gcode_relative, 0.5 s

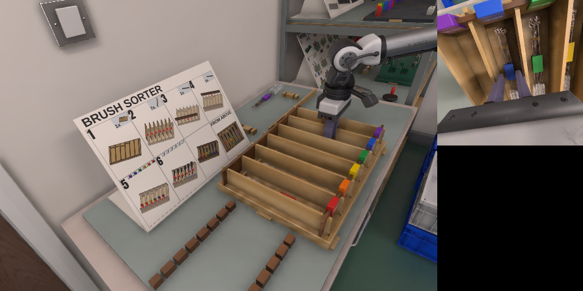R 594 -192 883, 0 0 -100, 0 100 0, 24. Base. Camera 404 451 1308, 58 -58 -58, -75 -65 -10

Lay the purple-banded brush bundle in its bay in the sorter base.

G91 G1 X0.4 Y-0.9 Z53.7
